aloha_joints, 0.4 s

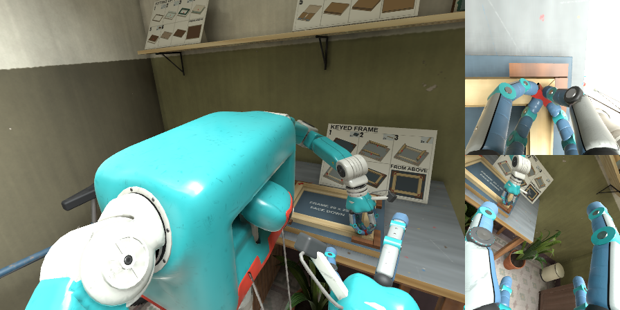R joints 26 55 -11 140 98 -48 71, 329 -109 356, 19 95 -24, 98 -17 7, 126, tips 0 -73 123, 72 0 123, 0 72 123, -72 0 123. L joints -5 72 -20 137 -131 72 7, 305 359 63, 31 -8 -95, 68 -68 28, 3, tips 0 9 123, 16 0 123, 0 -8 123, -16 0 123. Torso joints 543. Base. Camera 290 -379 620, -50 78 -39, 86 51 -8
[-0.079, 1.254, -0.345, 2.395, -2.286, 1.265, 0.129, 0.03, 0.000, 0.009, 0.123, 0.016, 0.000, 0.123, 0.000, -0.008, 0.123, -0.016, 0.000, 0.123, 0.453, 0.965, -0.199, 2.444, 1.713, -0.846, 1.243, 1.00, 0.000, -0.073, 0.123, 0.072, 0.000, 0.123, 0.000, 0.072, 0.123, -0.072, 0.000, 0.123, 0.543, 0.000, 0.000, 0.000]

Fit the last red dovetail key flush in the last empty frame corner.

[-0.060, 1.297, -0.315, 2.291, -2.025, 1.207, -0.017, 0.00, 0.000, -0.002, 0.117, 0.000, 0.003, 0.115, -0.001, 0.006, 0.115, 0.001, 0.003, 0.114, 0.453, 0.966, -0.200, 2.444, 1.712, -0.846, 1.244, 1.00, 0.000, -0.073, 0.123, 0.072, 0.000, 0.123, 0.000, 0.072, 0.123, -0.072, 0.000, 0.123, 0.543, 0.000, 0.000, 0.000]
